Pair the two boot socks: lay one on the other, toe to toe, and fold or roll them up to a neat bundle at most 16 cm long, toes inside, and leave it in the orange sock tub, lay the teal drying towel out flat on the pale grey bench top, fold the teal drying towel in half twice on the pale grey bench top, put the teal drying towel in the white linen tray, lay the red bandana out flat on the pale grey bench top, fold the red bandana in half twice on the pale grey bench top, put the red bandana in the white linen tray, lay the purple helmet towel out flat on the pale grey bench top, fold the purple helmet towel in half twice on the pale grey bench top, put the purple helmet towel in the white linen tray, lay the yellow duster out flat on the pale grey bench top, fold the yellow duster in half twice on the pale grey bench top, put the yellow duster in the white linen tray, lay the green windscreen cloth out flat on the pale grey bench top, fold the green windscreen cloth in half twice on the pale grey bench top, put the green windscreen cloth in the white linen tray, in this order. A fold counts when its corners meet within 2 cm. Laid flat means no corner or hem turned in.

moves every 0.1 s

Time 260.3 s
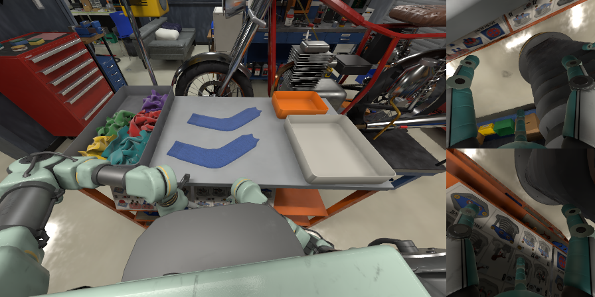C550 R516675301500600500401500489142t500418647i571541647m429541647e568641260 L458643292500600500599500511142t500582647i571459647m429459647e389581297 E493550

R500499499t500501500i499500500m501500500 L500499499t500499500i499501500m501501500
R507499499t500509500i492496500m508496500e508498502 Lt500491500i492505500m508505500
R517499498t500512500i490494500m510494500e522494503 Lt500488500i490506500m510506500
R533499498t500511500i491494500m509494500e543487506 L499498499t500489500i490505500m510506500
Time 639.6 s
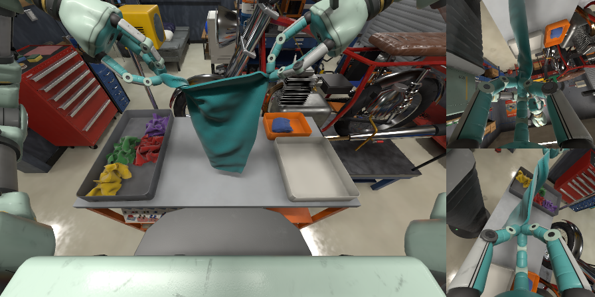C552 R526539331429571500500500600002t500491647i508505645m495506645e615537298 L464539331571570500486514598000t500504644i509489646m494500645e383550304 E500552

L500499498
R500498498 L500499498
hold
hold
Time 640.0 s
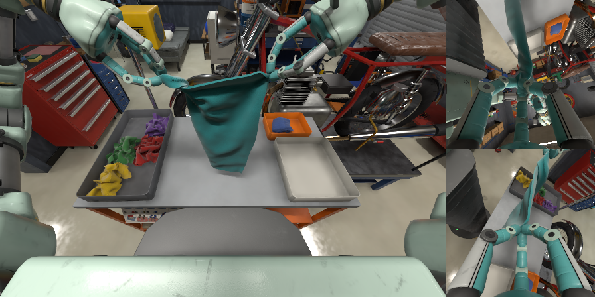C552 R526539331429571500500500600002t500491647i508505645m495506645e615537298 L464539331571570500490510599000t500504644i509489646m494500645e384551304 E500552

hold
hold
hold
L500499498485486500500
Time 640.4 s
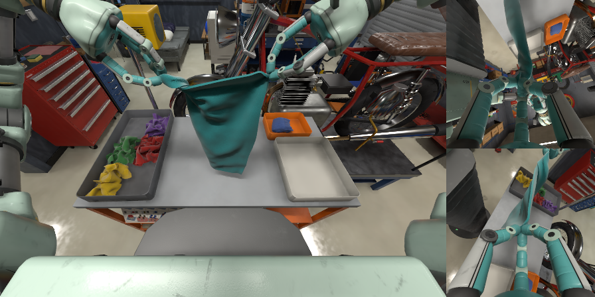C552 R526539331429571500500500600002t500491647i508505645m495506645e615537298 L464539331571570500489510599000t500504644i509489646m494500645e384551304 E500552

L500498498471471500500
L499498498458458500500
L499498498454453500500
L499499498453452499500
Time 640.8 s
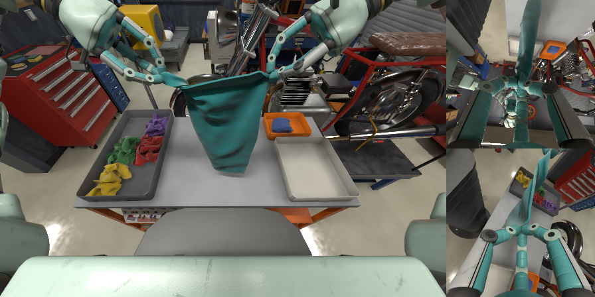C552 R526539331429571500500500600002t500491647i508505645m495506645e615537298 L464539331571571500450549572000t500504644i510490646m494500645e380545301 E500552

L500499499453452499500
L500499499453452499500
L500498499452453499500
L500498499452453499500
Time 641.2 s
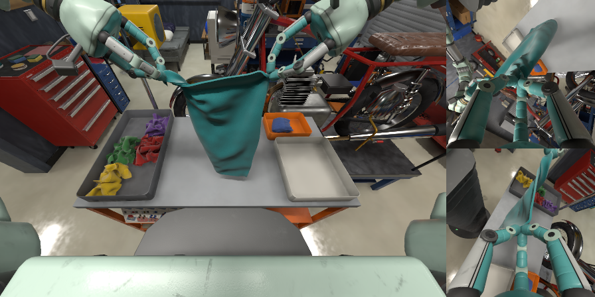C552 R526539331429571500500500600002t500491647i508505645m495506645e615537298 L464539331571571501429571504000t500504644i511492646m495499645e376538296 E500552

L500498499452452499500
L500499498453452500500
L500499498453452500500
L500498498453452500500
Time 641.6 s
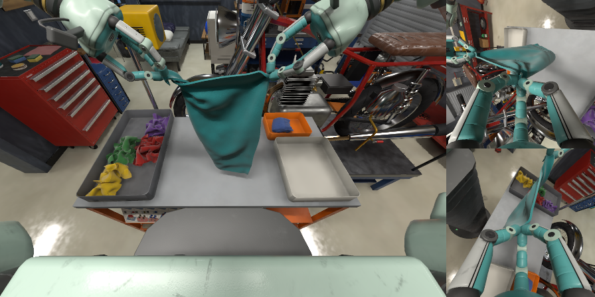C552 R526539331429571500500500600002t500491647i508505645m495506645e615537298 L463540331570571501447554434000t500504644i513493646m495499645e374532292 E500552

L499498499455455499500
L500498499467467499500
hold
hold
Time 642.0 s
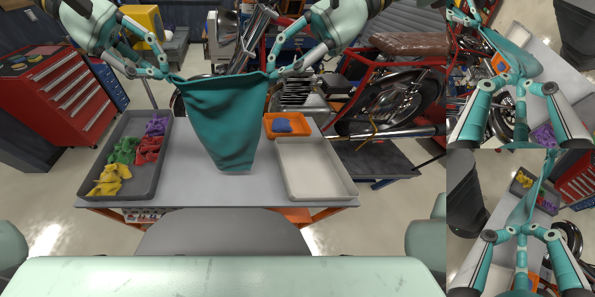C552 R526539331429571500500500600002t500491647i508505645m495506645e615537298 L463540331571571501476525406000t500504644i513494646m495498645e373528289 E500552

hold
hold
hold
L500499498499499500500
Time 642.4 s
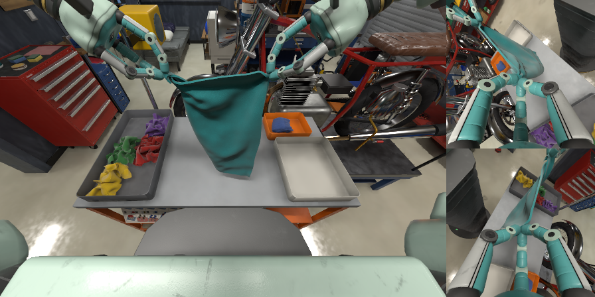C552 R526539331429571500500500600002t500491647i508505645m495506645e615537298 L463540331571571501476525406000t500504644i513495646m495498645e373527289 E500552

L500499498493493500500
L500499498485485500500
L500498498474474500500
L500499498466466500500
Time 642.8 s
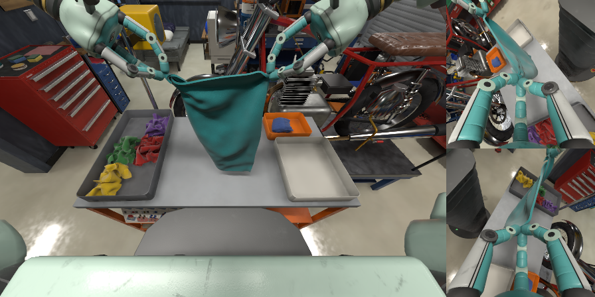C552 R526539331429571500500500600002t500491647i508505645m495506645e615537298 L463540331570571500489512401000t500504644i514495646m496498645e373526288 E500552

L500498498461460500500e501491496
L500499498459458500500e502495499
L500499499458458500500e502500501
L500499499458458499500e502501503
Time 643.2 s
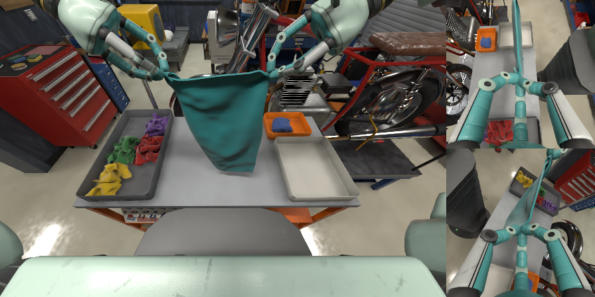C552 R526539331429571500500500600002t500491647i508505645m495506645e615536298 L463539331570571500538463415000t500504644i514496646m496497645e373523287 E500552

L500498499458458499500e502502503
L500498499458458499500e501502503
L500498498458458500500e501501503
L500499498459459500500e501501503
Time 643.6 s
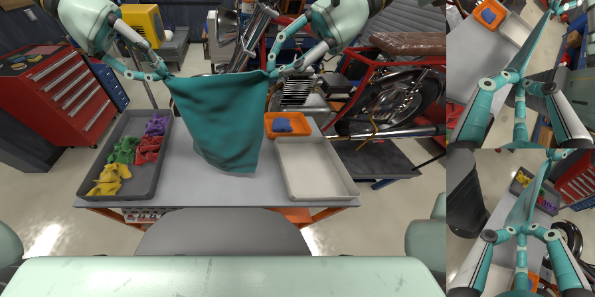C552 R526539331429571500500500600002t500491647i508505645m495506645e615536298 L463539330571571500567434466000t500503644i515498646m497497645e373524287 E500552

L500499498466465500500e501500502
L501500498475474500500e501498499
L501500499e501497499
L501499499494493500500
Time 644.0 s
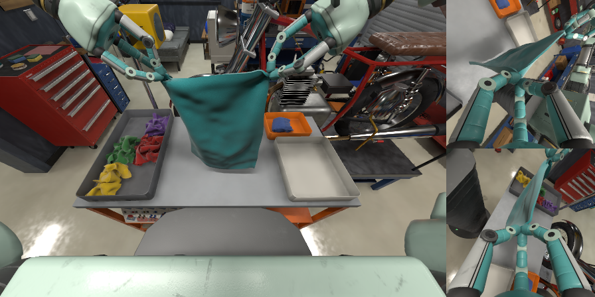C552 R526539331429571500500500600002t500491647i508505645m495506645e615536298 L463539330571571500571430505000t500503644i515499646m497496645e373523286 E500552

L500499499
hold
hold
hold
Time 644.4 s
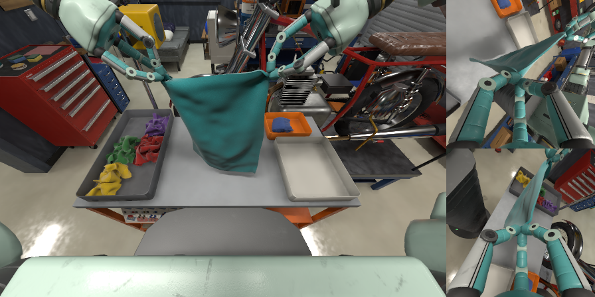C552 R526539331429571500500500600002t500491647i508505645m495506645e615536298 L463539330570571500571430506000t500503644i515499646m497496645e373522286 E500552

hold
hold
hold
hold
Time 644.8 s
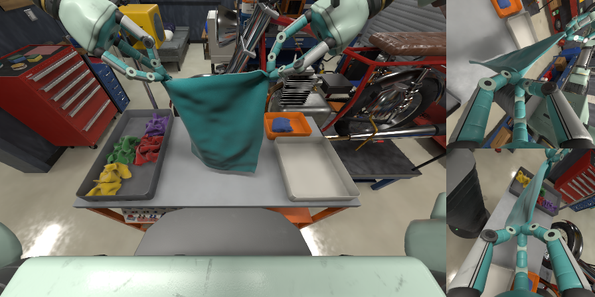C552 R526539331429571500500500600002t500491647i508505645m495506645e615536298 L463539330570571501571430506000t500503644i515499646m497496645e373522286 E500552

hold
hold
hold
hold
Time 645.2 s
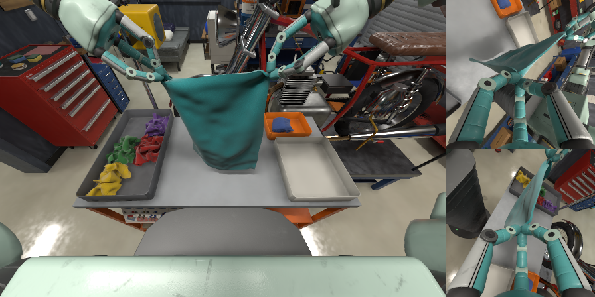C552 R526539331429571500500500600002t500491647i508505645m495506645e615536298 L463539330570571501571430506000t500503644i515499646m497496645e373522286 E500552

hold
hold
hold
hold
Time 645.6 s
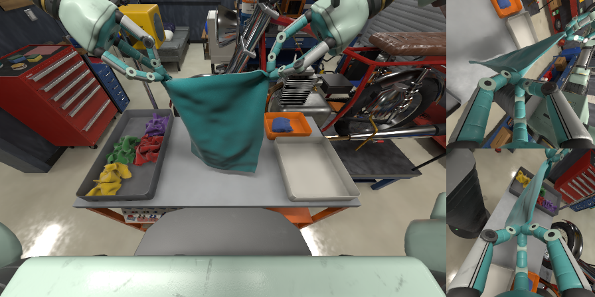C552 R526539331429571500500500600002t500491647i508505645m495506645e615536298 L463539330570571501571430506000t500503644i515499646m497496645e373522286 E500552

hold
hold
hold
hold
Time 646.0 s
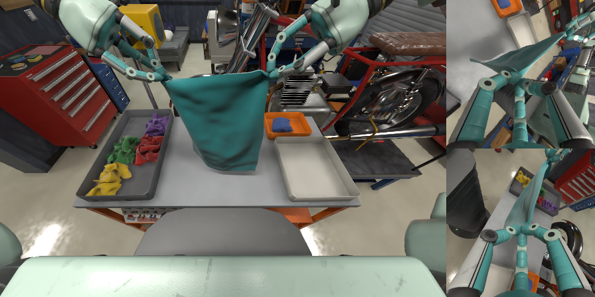C552 R526539331429571500500500600002t500491647i508505645m495506645e615536298 L463539330570571501571430506000t500503644i515499646m497496645e373522286 E500552

hold
hold
hold
hold
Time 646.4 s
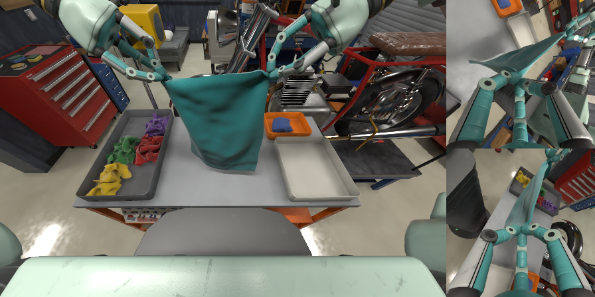C552 R526539331429571500500500600002t500491647i508505645m495506645e615536298 L463539330570571501571430506000t500503644i515499646m497496645e373522286 E500552

hold
hold
hold
hold
hold
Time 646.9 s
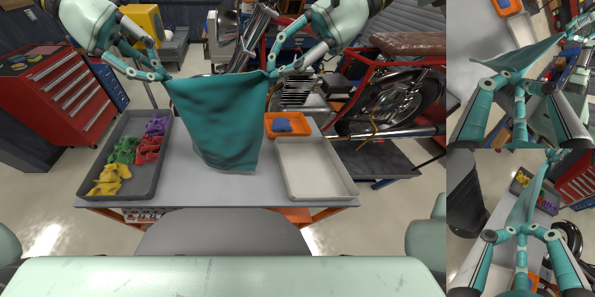C552 R526539331429571500500500600002t500491647i508505645m495506645e615536298 L463539330570571501571430506000t500503644i515499646m497496645e373522286 E500552

R499497508503500499500 L499497508502500500500
R498496519506501499500 L498496518504499500500
R497495534509501499500 L496495533507498500500
R496495544511501499500 L494495544510497501500
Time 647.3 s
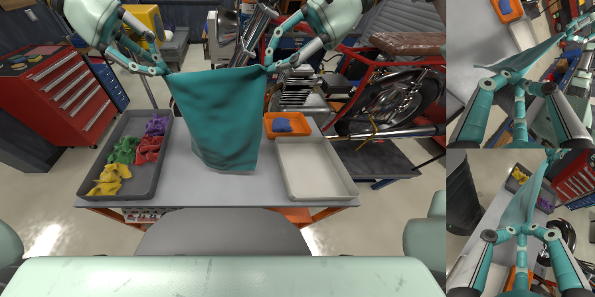C552 R525538338430571504500494600002t500491647i508505645m495506645e613536300 L462539338571571505571429504000t500503644i515498646m497496645e374522288 E500552

R495495551513500499500 L493495552511497501500
R494494553515500498500 L493496555512497502500
R495495554515501498500 L495496555512497501500
R496496554515501498500 L496497555512496501500
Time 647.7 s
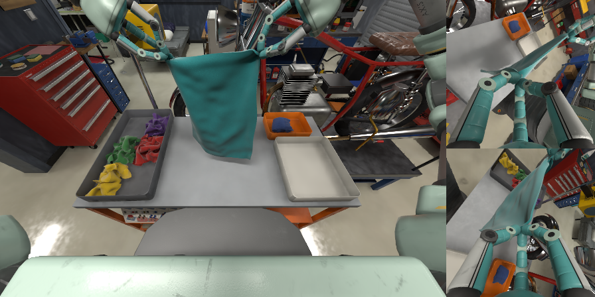C552 R524537356431571515500479598002t500491647i508505645m495506645e606536306 L460538356569570516572430497000t500503644i515498646m497496645e379522293 E500552

R498497553515501499500 L496498554512496501500
R498498553515501499500 L496499554512496501500
R498498553515501499500 L497499554512496501500
R498498554516501498500 L497499555512495501500
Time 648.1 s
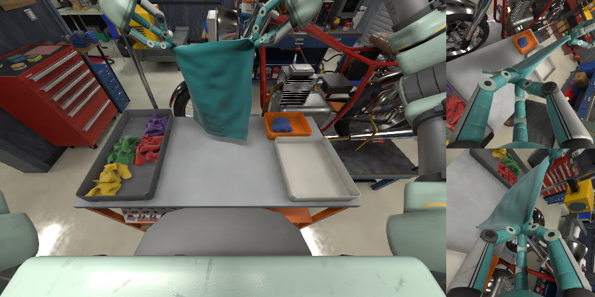C552 R523536372432569525500465594002t500491647i508505645m494506645e597537312 L459538372568569526572432492000t500503644i515498646m497496645e386524300 E500552

R497499554518502497500 L496499554511492499500
R497500553519503497500 L495499553510488497500i471510481
R497501553520504497500 L496500551509486495500
R497502553521504497500 L499502551509485494500
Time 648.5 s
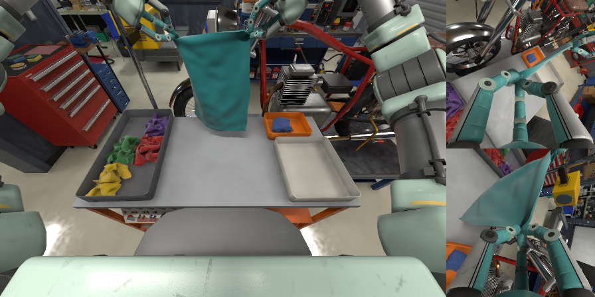C552 R522537393435564542500445584002t500491647i508505645m494506645e589538316 L458538393566563542571430492000t500503644i515498646m497496645e393526306 E500552

R499503553521504497500 L500504552509485494500
R500506553521504497500 L502506553509485494500
R501508554521504496500 L502506554509485494500e530511521
R501509552521504497500 L502507553509485494500e534511521
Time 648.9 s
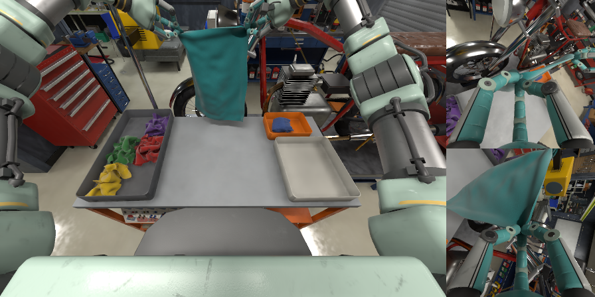C552 R522539411440555558500428569002t500491647i508505645m494506645e580542320 L458540411562554558567426497000t500502644i516498646m497496644e400530312 E500552

R501508544518503497500 L502505544508488495500e533509519
R501506533514502498500 L502505533506490496500
R501502519509502499500 L502502519504494498500
hold
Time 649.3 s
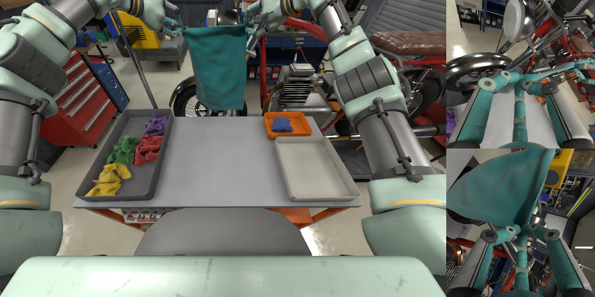C552 R522541423442548566500419558002t500491647i508505645m494506645e573543322 L459541423557548567564423499000t500502644i516498646m497496644e408531316 E500552

hold
hold
hold
hold
